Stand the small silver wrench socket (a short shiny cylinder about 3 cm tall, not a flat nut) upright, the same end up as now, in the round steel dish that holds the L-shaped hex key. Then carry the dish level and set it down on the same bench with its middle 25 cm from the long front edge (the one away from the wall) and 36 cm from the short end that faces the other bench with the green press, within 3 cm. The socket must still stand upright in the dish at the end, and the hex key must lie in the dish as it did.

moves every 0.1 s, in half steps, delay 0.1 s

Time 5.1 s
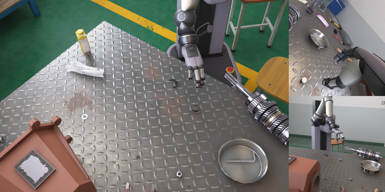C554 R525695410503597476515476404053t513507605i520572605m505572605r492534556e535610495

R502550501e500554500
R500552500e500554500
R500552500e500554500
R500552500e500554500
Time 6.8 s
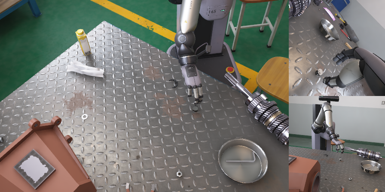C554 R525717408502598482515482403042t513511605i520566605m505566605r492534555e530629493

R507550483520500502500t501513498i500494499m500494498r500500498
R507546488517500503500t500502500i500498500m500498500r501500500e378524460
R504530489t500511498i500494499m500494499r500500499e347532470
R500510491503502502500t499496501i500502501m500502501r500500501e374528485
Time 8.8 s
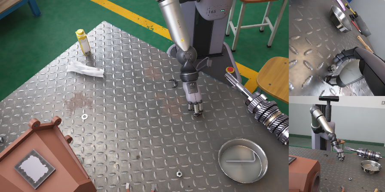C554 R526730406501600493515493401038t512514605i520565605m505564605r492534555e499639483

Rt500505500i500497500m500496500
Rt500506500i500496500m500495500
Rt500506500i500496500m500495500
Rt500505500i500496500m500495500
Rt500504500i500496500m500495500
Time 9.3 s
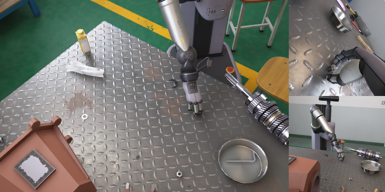C554 R526730406501600493515493401027t512520605i520561605m505559605r492534555e499639483

Rt500505500i500496500m500495500
Rt500504500i500496500m500495500
Rt500504500i500496500m500495500
Rt500505500i500496501m500494500
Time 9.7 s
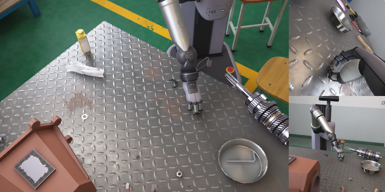C554 R526730406501600493515493401017t513525605i520556605m505553606r492534555e499639483

Rt500501500i500496501m500494500
Ri500500499m500494500
Rt500505499i500497499m500498499
Rt501511497i500496499m500498498r500500499
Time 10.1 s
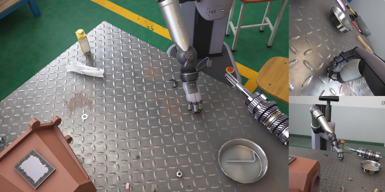C554 R526730406501600493515493401012t513526605i520553605m505547606r492534555e499639483

Rt501512496i499494498m500497497r500500497
Rt501507498i499494498m500498498
Rt501504499m500499499r500500498
Rr500500498
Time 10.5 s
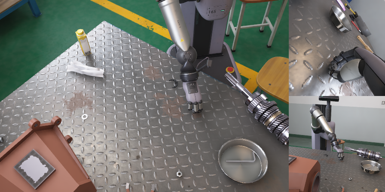C554 R526730406501600493515493401006t512530604i520552605m505546604r492534553e499639483

Rr500500498
Rm500500501r500500498
hold
Rr500501498
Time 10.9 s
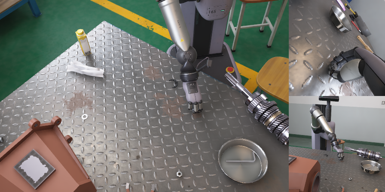C554 R526730406501600493515493401006t512530604i520552605m505546605r492534550e499639483

Rt501503500i499495499
Rt501502500
Rr500500501
Ri499496499m500501500
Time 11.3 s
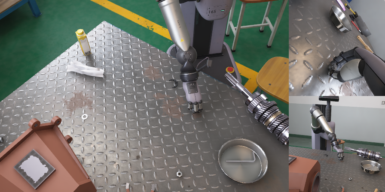C554 R526730406501600493515493401007t512529605i520552605m505546605r492535549e499639483

hold
R502494501
R502490501e504494505
R502482501e503492506
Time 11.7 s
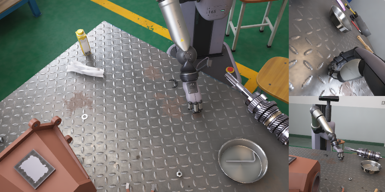C554 R526729406501600493515493401008t512529605i520552605m505547605r492535550e499638483

R502480501e498494508
R502478501e492496510
R504480500e489498508
R503482499501502503500e490498506
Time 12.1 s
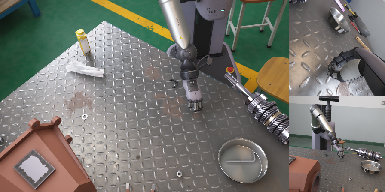C554 R526726405501600493515493401008t512529605i520552605m505547605r492535550e498637485

R502488501
hold
R502498501500500500500
hold
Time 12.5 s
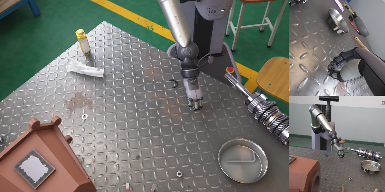C554 R526725405500600493515493401008t512529605i520552605m505547605r492535550e498637485

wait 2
R502492501
R503488499
R508478493498500499500
R511474488
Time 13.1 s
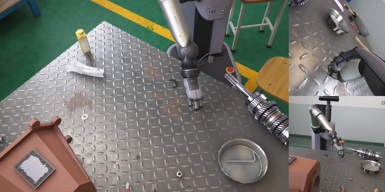C554 R526724405501600493515493401008t512529605i520552605m505547605r492535550e497637486

R517468477496500500500
R524468470
R530470459496500500500
R534472450496500500500
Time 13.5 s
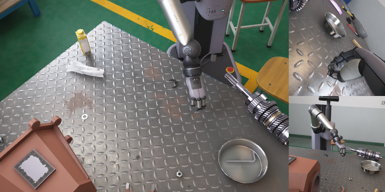C554 R529719401501600492515491401008t512529605i520552605m505547605r492535550e497638484

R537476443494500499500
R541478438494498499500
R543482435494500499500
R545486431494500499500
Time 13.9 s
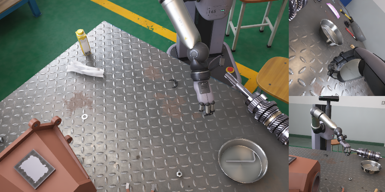C554 R534716393501599489515489402008t512529605i520552605m505547605r492535550e499641480

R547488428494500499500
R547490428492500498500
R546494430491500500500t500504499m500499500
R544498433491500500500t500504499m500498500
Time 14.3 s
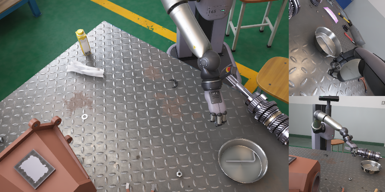C554 R543714379502599486515485402004t513531604i519549604m505547605r492535550e507651470

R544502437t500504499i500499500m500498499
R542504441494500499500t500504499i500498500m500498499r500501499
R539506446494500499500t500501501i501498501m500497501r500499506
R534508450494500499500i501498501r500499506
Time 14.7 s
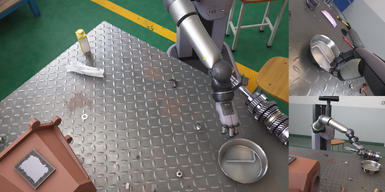C554 R550714368502598482515482403000t513536603i519547605m505545604r492535550e515661464

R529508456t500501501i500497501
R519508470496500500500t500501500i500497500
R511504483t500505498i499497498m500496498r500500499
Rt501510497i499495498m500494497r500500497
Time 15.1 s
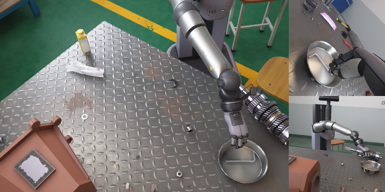C554 R555716361503598480515480403000t513535605i520544606m505543606r492534556e521670461

Rt501509497
Rt500504499i500499500m500498499r500500498
Rt500503499r500500498
R497496505t499498500i500503500m500503500r500500499
R490494510t499486501i501511501m500512501r500500501
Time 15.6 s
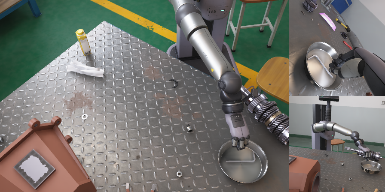C554 R555716360503598479515479403000t513536604i520544605m506542605r492534552e522670461

R479490518502502501500t500479501i501521501m500519501r500500504
R467490527t500478500i500519500m499519500
R455490537504502500500i499513499m499515499
R443490544504502500500
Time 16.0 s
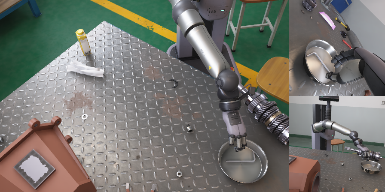C554 R551715363502598480514480403035t513516605i521564606m505562606r492534555e516663463

R435490551507502499500
R429492554506502501500
R427496558509504500500
R427500558
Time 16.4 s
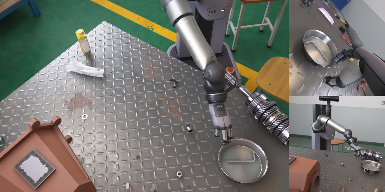C554 R541714370502598483513483402044t513511605i520568605m505568605r492534556e508656467

R429502554506504501500
R432506549506502501500e442478534
R440506542506502501500e448486528
R447510537506502501500e454492525
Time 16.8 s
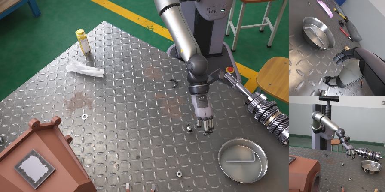C554 R529714379502599486511486402044t513511605i520568605m505568605r492534556e499649474

R461508529
R474506522503502502500
R485502515
R493500508
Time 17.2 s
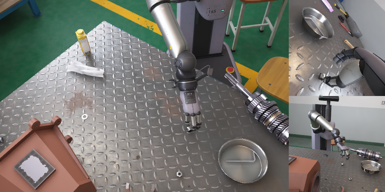C554 R521716385501599489510489401044t513511605i520568605m505568605r492534556e492647478

hold
hold
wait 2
Rt500498500i500502500m500498499
Rt500493501i498509501m499486493
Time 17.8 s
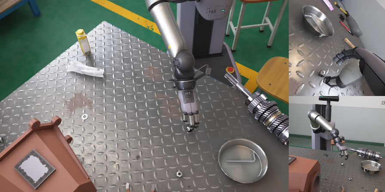C554 R520716385501599489510489401045t513511605i520568605m505567605r492534556e492647478

Rt500485500i496516500m499473478
Rt500482499i495517499m500473464
Rt500486498i495512498m500484470
Ri498506498m500497483
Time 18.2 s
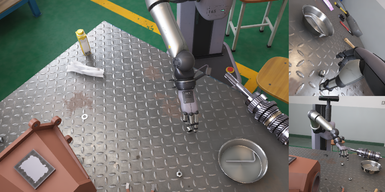C554 R520716385501599489510489401058t513492604i515588605m504537571r492534556e492647478

Ri498501499m501499493
Rm501500496
hold
Re513492501
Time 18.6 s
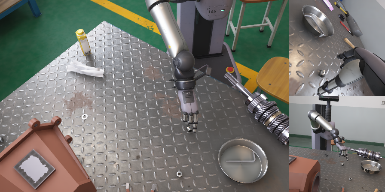C554 R520716385501599489510489401059t513490603i513585605m505537563r492534556e492647478

Re534480501
Re549472502
Re554472502
Re550478500
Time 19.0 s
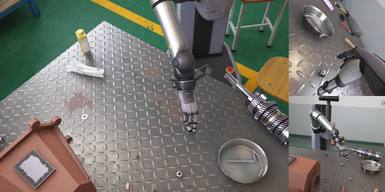C554 R520717385501599490510490401059t513490603i513585605m506537563r492534556e496645478

Re546482500
Re541486500
Re538490501
Re535492499
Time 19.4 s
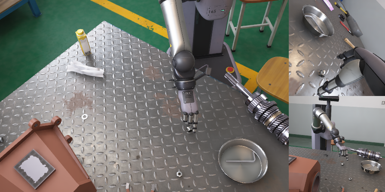C554 R520716385501599489510489401059t513490603i513585605m506537563r492534556e506641478

Re532494500
Re532494500
Re532496500
Rt500508501i500492500
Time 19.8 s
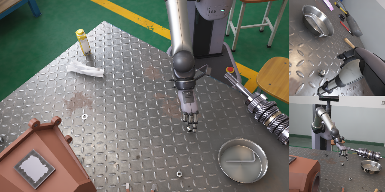C554 R520716385501599489510489401059t513490603i513585605m506537563r492534556e511640478

R501498503499502497500t500511501i500488500
R501500503499504497500t500514501
R501500503498508495500t500512500i500490500
R501502503497510494500t500511500i500495500
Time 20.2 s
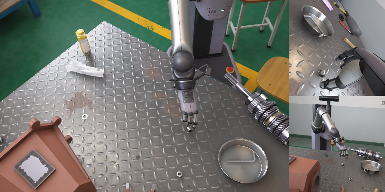C554 R520717385502599489508489401037t513504605i513572605m506537563r492534556e513640478

R501502503496514491500t500510500i500495500
R498502503494516490500t500503500i500496500
R500502504493518487500t500502500i500496500
R500502504493520487500t500502500
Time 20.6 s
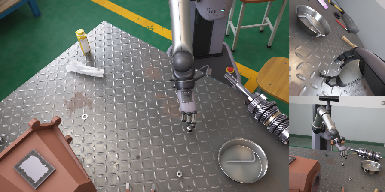C554 R520717386506599486500486401027t513512605i513566605m506537563r492534556e513639479

R500502504493522484500t500507499i500492499m500500499r500500499
R500504504493524484500t500502500i500499500r500499500
R498504503491526483500r500499500
R497506505492528482500r500500501
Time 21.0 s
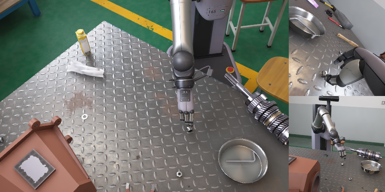C554 R520718386513597480483482403022t513515605i513563605m506537562r492533555e515638479

R497506505490530481500r500501500
R497506505491532479500
R497506505489532478500
R497506505489532478500
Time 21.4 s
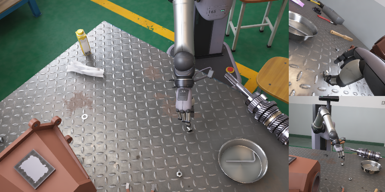C554 R520719386520594473466481408023t513515605i513564605m506537562r492534555e517638480

R496508507489534478500e510500499
R497506505489534478500
R496506507491534479500
R497506505489532478500
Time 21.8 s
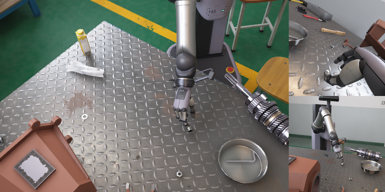C554 R519720387526588461444481419023t513515605i513564605m506537562r492534555e519638479

R499508506489532478500
R499508506489532478500
R499508506491532479500
R499506506490532481500
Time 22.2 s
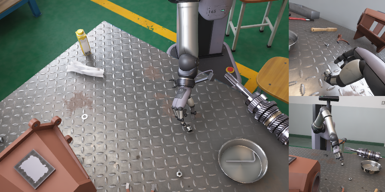C554 R518722387529582451428485432023t513515605i513564605m506537562r492534555e521639479

R500506504492530482500
R500506504492528482500
R500506504492528482500
R500506504491526483500
